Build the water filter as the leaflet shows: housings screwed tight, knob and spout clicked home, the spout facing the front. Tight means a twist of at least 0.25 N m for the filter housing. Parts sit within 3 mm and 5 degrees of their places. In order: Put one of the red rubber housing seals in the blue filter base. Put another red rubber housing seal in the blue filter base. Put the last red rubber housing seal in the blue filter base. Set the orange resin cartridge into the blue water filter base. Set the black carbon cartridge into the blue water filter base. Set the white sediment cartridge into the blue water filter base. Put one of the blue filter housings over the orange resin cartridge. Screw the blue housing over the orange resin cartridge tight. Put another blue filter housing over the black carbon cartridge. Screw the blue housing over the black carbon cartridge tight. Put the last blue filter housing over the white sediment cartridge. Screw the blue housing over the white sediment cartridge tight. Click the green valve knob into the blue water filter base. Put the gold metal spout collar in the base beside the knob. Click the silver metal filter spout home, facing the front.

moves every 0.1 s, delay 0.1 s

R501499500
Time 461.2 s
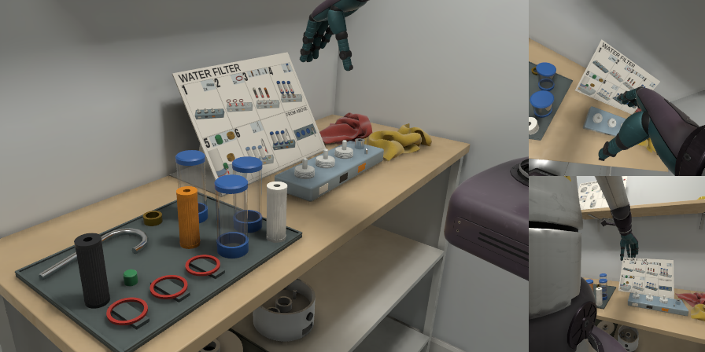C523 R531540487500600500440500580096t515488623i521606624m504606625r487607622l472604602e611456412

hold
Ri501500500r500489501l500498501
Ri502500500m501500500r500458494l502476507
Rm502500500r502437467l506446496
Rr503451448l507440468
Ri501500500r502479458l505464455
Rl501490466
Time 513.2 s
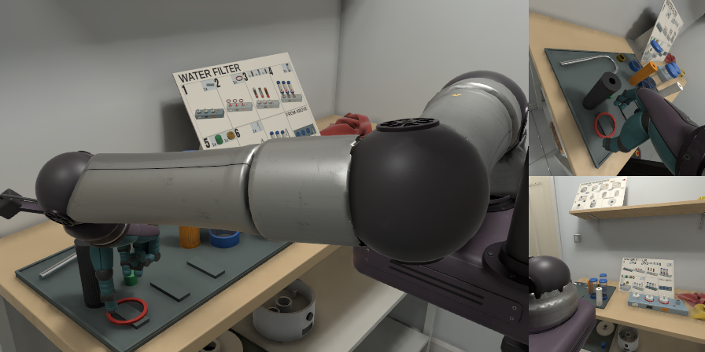C523 R451605396500600500509500600068t515505624i524588626m506589625r490540566l478539560e529535328

hold
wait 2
R503510500
R503521500
R504529500
R503529500
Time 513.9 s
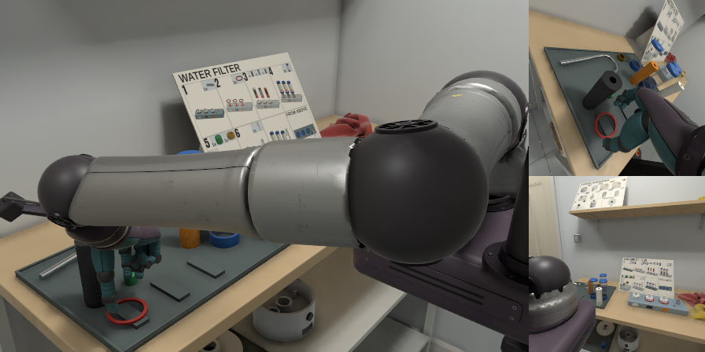C523 R451607396500600500509500600068t515505624i524588626m506589625r490540566l478539560e528536328

R502521501
hold
hold
hold
hold
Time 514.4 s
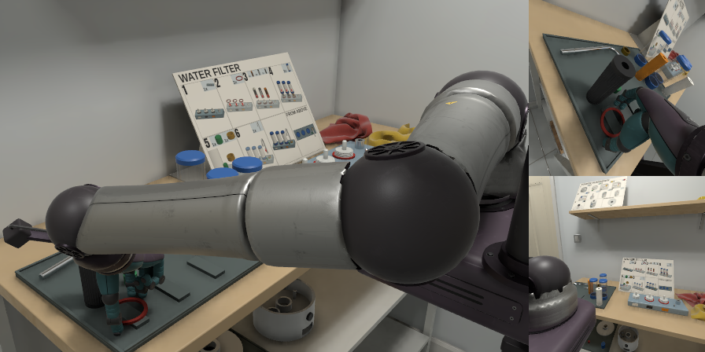C523 R452615396500600500509500600068t515505624i524588626m506589625r490540566l478539560e528540328

Rt500505500i500496500m500495500
hold
Rt500505500i500495500m500495500
Rt500504500i500495500m500495500
Rt500504500i500495500m500495500
Rt500504500i500495500m500495500
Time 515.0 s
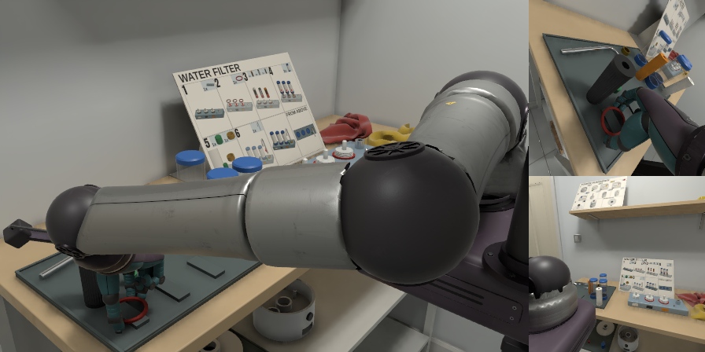C523 R452615396500600500509500600056t515511624i524582626m506582625r490540566l478539560e528540328

Rt500502500i500499500m500499500
Rt501507500i499498500m500498500r500500499l500500499
Rt501511499i499496499m500496499r500500497l501500497
Rt501512499
Rt500513499i499493500m500494499r500500497l501501497
Ri499493500m500493499r500500497l501501497
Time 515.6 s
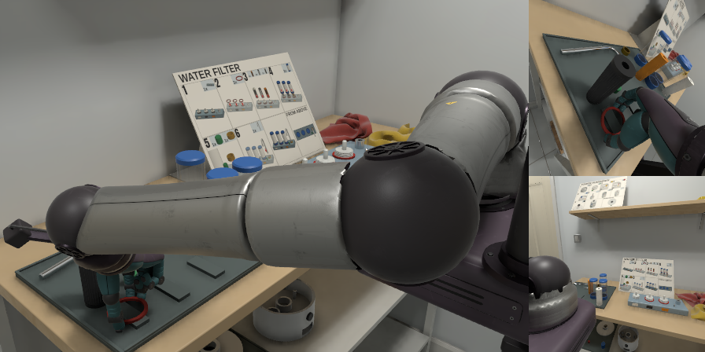C523 R452615396500600500509500600053t515513624i524581625m506580625r490540563l479539557e528540328

Rt500512499r500500497
Rr500500497l500500498
Re497485503
Rr500501497l500500498e491467509
Re488453514
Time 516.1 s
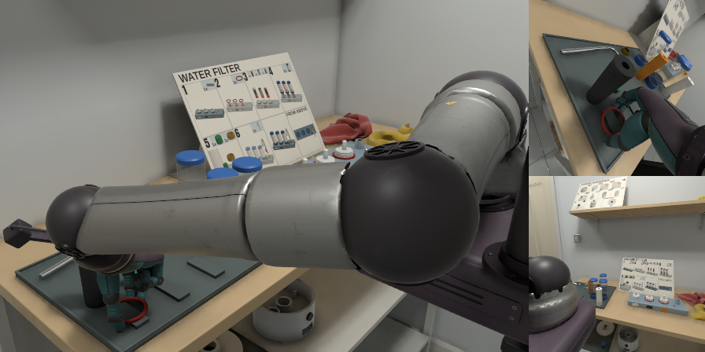C523 R452615396500600500509500600053t515513625i524580626m506580625r490540559l479540553e528539329

Re486448519
Rr499501499l500501499e485449523
Re485452526
Re484456529
Rr500501499l500501499e484459531
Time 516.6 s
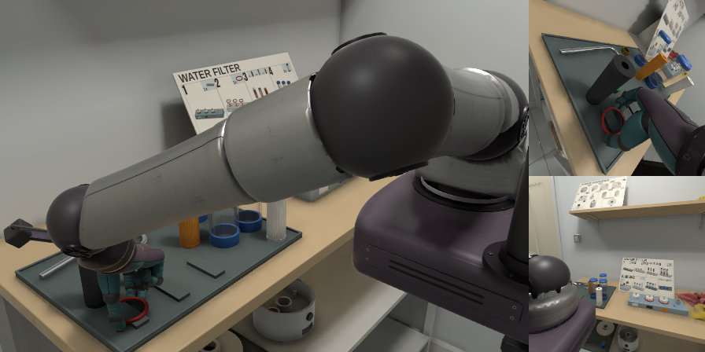C523 R452615396500600500510500600053t515513625i524580626m506580625r490542557l479541551e522520336

R500499499e484462533
Re484465535
Re485468536
R503492501e490469534
R507482504500499501500e499469526
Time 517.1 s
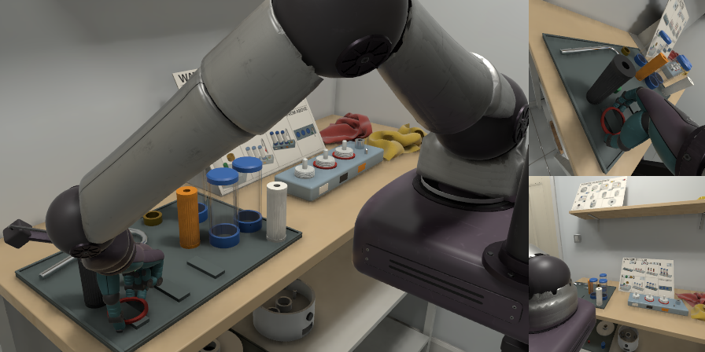C523 R452615396500600500510500600053t515513625i524580626m506580626r490542556l478542551e516506348

R517471511500498501500
R530465520500497500500
R544463529500497500500
R553464536500497500500
R558466539500496500500
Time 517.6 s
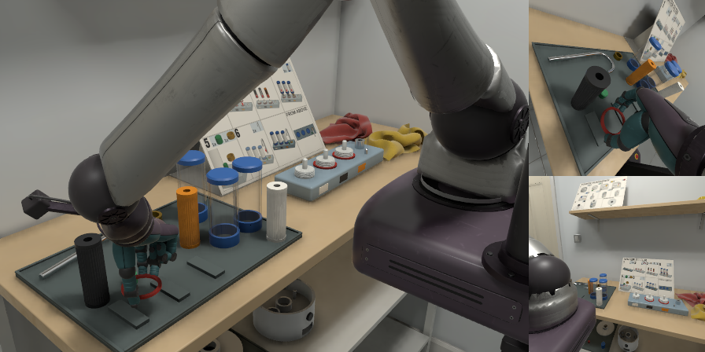C523 R459606401500600500507500600053t515513625i524580626m506580626r490542556l478542551e520491356

R560467541500496500500
R560468543500493499500
R559469545500491499500
R557471548500486499500
R555474550500482500500
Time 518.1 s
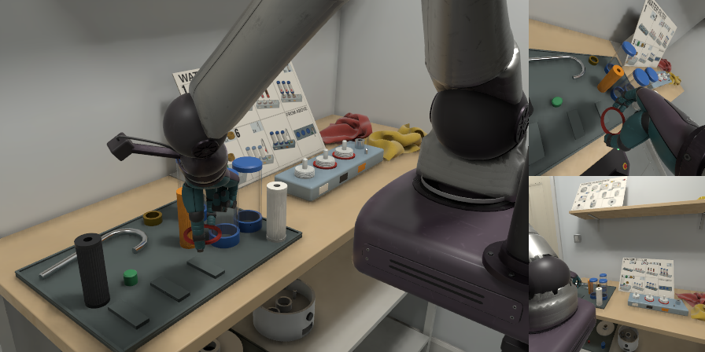C523 R480593417500600500500500600053t515513625i524580626m506580626r490542556l478542551e536474364

R551478550500478500500
R546483549500475500500
R540487545501474500500
R534490542501473500500
R529493539501473500500
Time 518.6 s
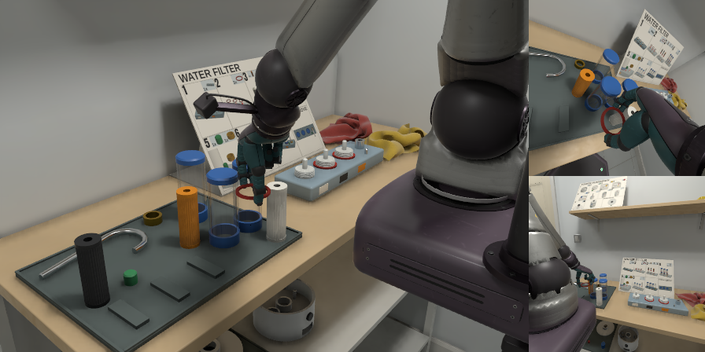C523 R499584437500600500471500596053t515513625i524580626m506580626r490542556l478542551e551463376

R525494537500473500500
R523496537500473500500
R521496537500473500500
R520497537501474500500
R519498538501474500500
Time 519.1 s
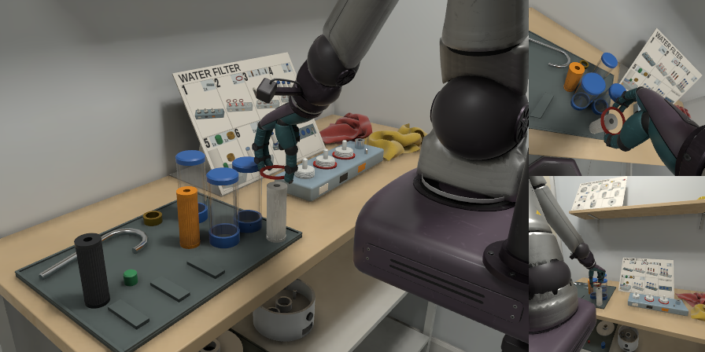C523 R508582452500600500439500579053t515513625i524580626m506580626r490542556l478542551e553460386

R518499539501475501500
R519501541500475500500
R519503544500475500500
R520506549499474500500
R520509554499473500500
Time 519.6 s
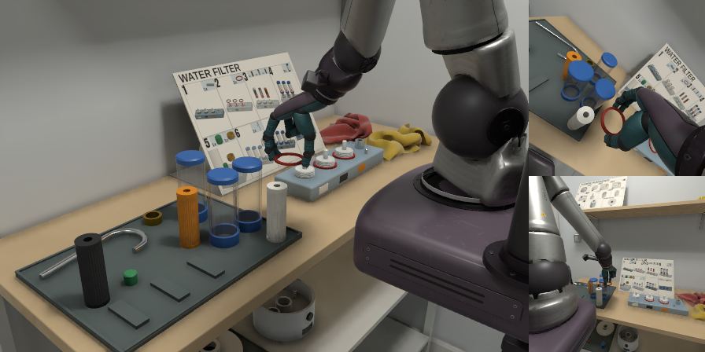C523 R514581467500600501416500554052t515513625i524580626m506580626r490542556l478542551e540462399

R521513561499473501500e452540582
R520517566499474501500e462545587
R519521569499476501500
R518526569499478501500
R516531567500480501500
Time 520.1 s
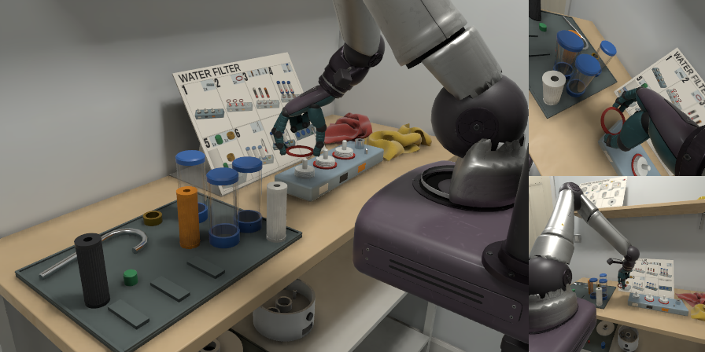C523 R521586491500600501402500521052t515513625i524580626m506580626r490542556l478542551e521477429

R514536558500483501500
R510538543500488501500
R506534526500492501500
R503522512
hold
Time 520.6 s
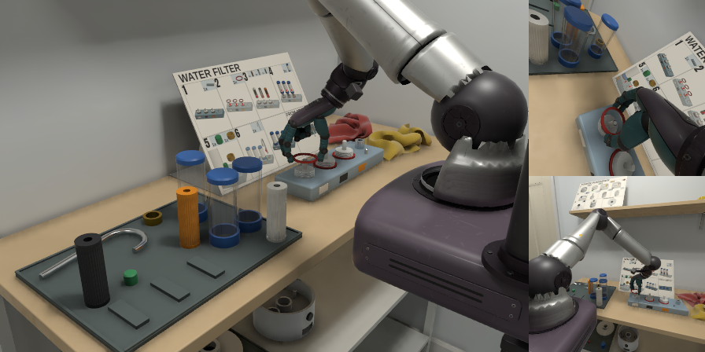C523 R525600512500600499400500499052t515513625i524580626m506580626r490542556l478542551e520495455

R501503501501500500500
hold
hold
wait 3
R501499498
Rt499512498i500494499r500501500
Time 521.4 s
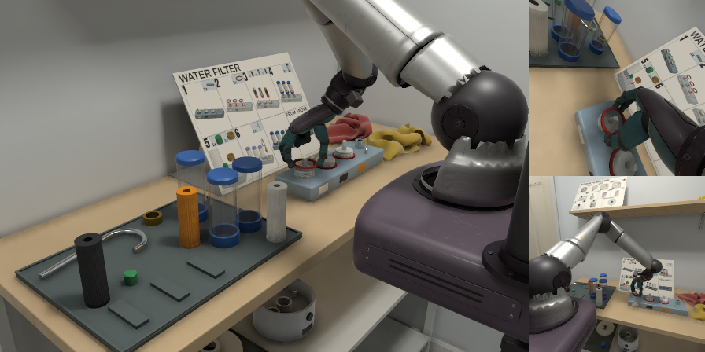C523 R525602513500600500400500498052t515513625i524580626m506580626r490542556l478542551e520497457

hold
hold
hold
R500503499
R500506498t502512499
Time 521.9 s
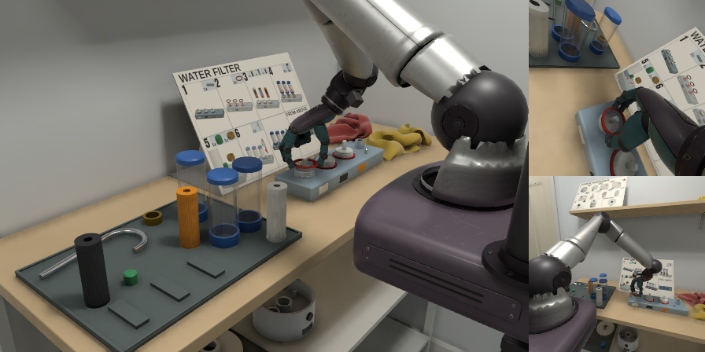C523 R525602513500600500400500498052t513512624i525580625m506580626r490543556l478542551e520497457

R500508498
R500509498
R500509499
R500509499
hold
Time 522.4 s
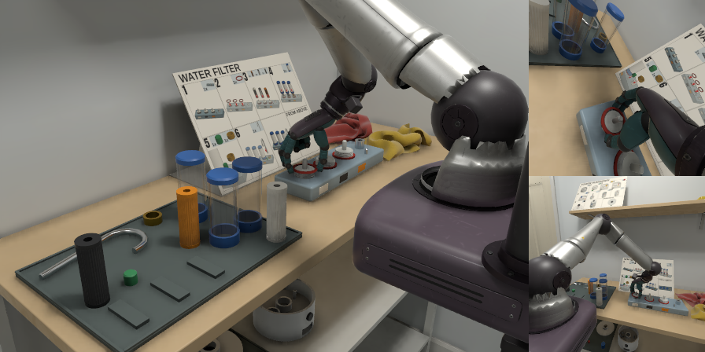C523 R525606512500600500400500498052t514512624i525580625m506580626r490543556l478542551e520498458

R501503500
hold
hold
hold
Rt501509500i499496500m500496499
R501499499500501500500t500503500i500499500m500498500
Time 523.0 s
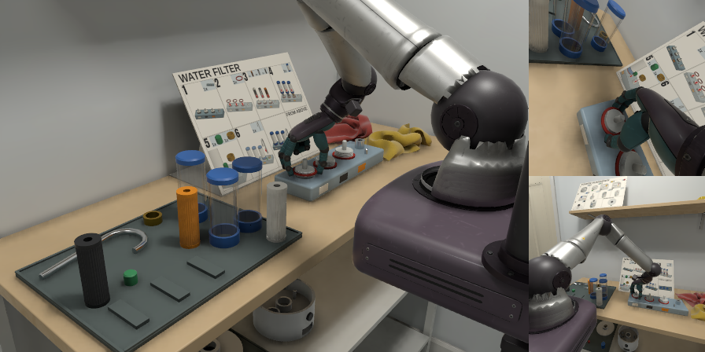C523 R525607512500600500400500498052t514512624i525580625m506580626r490543556l478542551e520499459

R501498499t500499500i500501500m500501500
R500495498t500497500i500503500m500503500
R497484496500499500500t500495500i500505500m500505500
R493471491500496500500t500493500i500508500m500508500r500498503l500499504
R485459482500491500500t501496500i499505500m500506500r500497504l500499503
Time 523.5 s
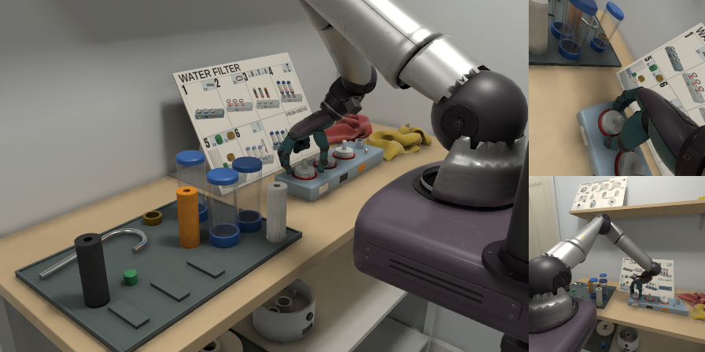C523 R525605512500600500400500498062t514508624i525584625m506584626r490543556l478542551e520498458

R476454472500486500500r500499505l501498505e494470463
R468453464500482500500r500499503l500500503e493469456
R463455459500480500500l500500503
R461457456499478500500r500500502l500500503
R460459454499477500500r500500502l500500502
